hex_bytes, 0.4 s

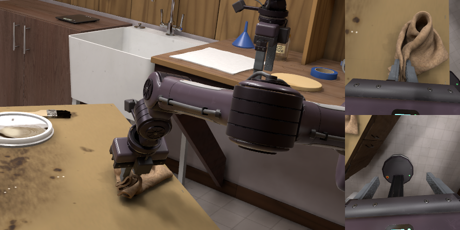R 258 327 1281, 0 100 0, 38 0 92, 110. L -37 544 1075, -19 86 47, 93 -1 38, 13. Camera 1492, 4 34 94, 99 -11 0

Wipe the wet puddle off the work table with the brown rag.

80080280080080080100095F7B18D67FF800801F02
